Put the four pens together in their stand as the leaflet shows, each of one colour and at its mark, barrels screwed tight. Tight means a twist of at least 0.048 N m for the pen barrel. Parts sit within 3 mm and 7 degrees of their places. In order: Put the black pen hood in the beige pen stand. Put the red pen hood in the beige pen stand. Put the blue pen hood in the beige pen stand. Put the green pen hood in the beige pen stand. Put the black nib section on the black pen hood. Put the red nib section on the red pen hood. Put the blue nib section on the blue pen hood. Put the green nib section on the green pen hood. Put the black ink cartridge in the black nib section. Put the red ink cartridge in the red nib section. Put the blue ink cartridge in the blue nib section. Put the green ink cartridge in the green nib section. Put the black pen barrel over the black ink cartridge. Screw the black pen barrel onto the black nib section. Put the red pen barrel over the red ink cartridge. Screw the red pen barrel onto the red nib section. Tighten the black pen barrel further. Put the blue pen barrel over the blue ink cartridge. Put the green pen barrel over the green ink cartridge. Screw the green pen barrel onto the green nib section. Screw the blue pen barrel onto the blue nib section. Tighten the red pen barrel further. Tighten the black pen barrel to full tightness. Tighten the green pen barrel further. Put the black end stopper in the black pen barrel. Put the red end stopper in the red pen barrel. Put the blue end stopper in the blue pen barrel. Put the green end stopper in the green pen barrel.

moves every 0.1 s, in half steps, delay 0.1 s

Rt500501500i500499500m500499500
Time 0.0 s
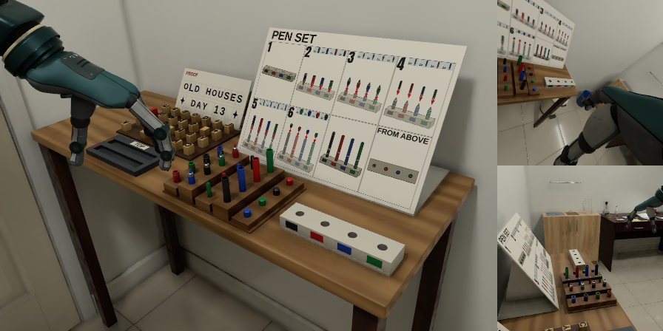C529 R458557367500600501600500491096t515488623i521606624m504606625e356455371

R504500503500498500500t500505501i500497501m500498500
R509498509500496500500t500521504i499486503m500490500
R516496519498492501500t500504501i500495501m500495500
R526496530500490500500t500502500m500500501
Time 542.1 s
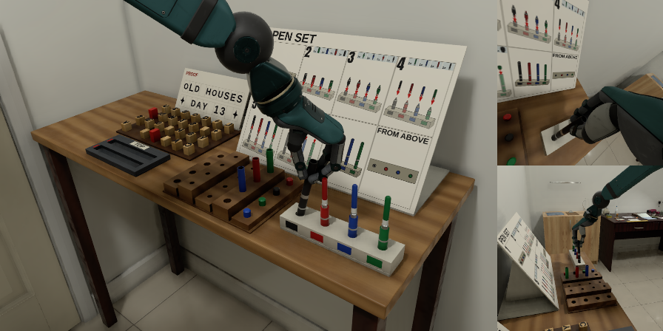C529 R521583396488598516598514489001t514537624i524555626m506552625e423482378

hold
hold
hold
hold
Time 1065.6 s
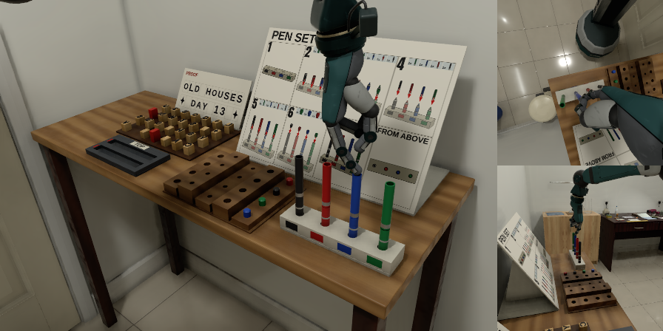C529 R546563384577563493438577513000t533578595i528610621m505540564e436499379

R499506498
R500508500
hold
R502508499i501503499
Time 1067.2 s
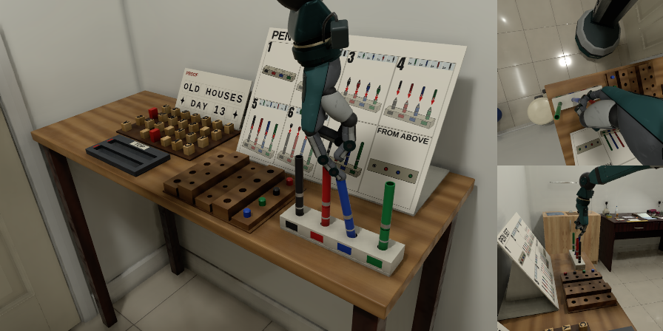C529 R538565383578562493439578513000t533578595i528605623m505540564e430490378

Ri502514494
Ri502514494
Ri503515493
hold
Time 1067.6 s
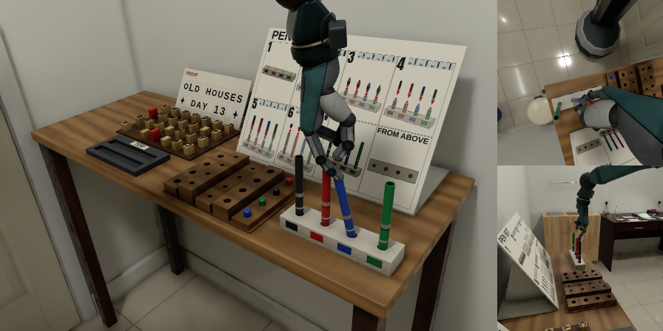C529 R538565383578562493439578513000t533578595i528607622m505540564e430490378

hold
R501512497
R498514492504514498500
R493516481511538495500
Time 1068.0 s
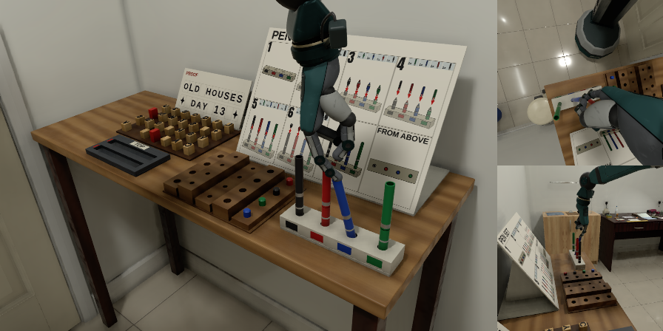C529 R538565383578563493439578513000t533578595i529608621m505540564e430490378

R489518472515558495500
R484520468518564496500
R482520467518564496500
R482522467519564498500
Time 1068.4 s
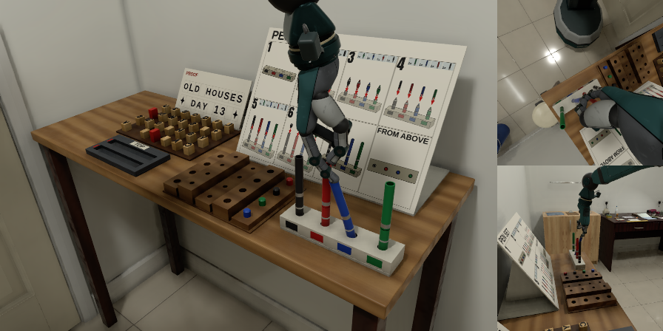C529 R536565378573562472450577540000t533578595i527607622m505540564e429488377

R483522466519564498500
R484522468520564499500i506514494
R484522468518564500500
R482522467519564502500i507514494
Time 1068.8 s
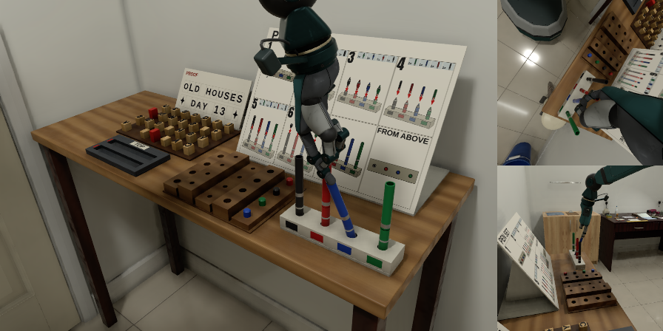C529 R532567372556567451476570568000t533578595i526608621m505540564e427486375

R480522468518564500500i507514494
R479524470518564500500i508514494
R476526474519562502500i508514494
R474530475519562502500i509513493
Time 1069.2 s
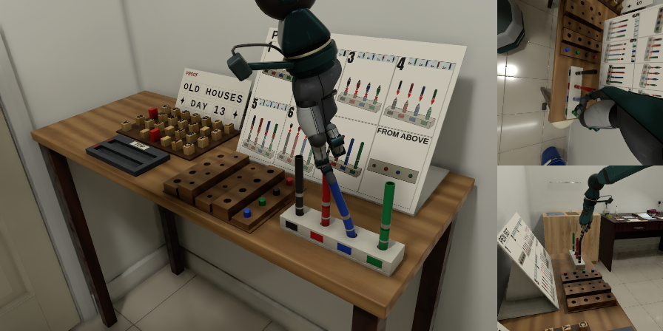C529 R527568369531575441512558580000t533578595i524612621m505540564e426485373

R473530477520562504500i510509494
R472532478519562506500i511506496
R473532482519560506500i514506496
R471532485519560506500i515505496
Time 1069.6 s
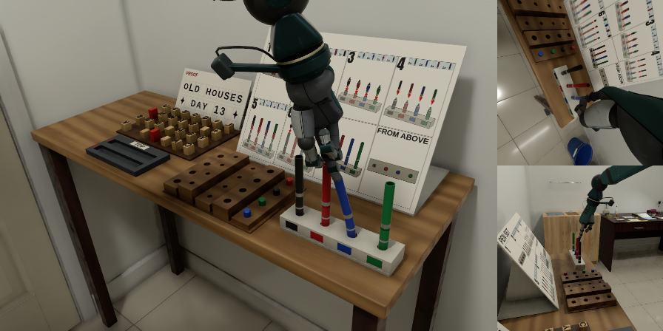C529 R522569368505584445550545574000t533578595i522618619m505540564e425483372

R470532488519560506500i515502498
R471532492520560508500i516500498
R473530495520560508500i514497500
R473528500520560510500i513494501
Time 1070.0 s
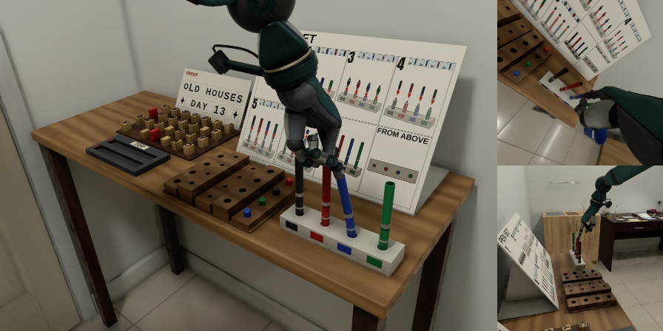C529 R516571371485591462579534551000t533578595i528624615m505540564e422480372

R474526506520560510500i512492502
R477526511520558510500i509491502
R480524514520558510500i507490503
R483522519521560512500i505487504
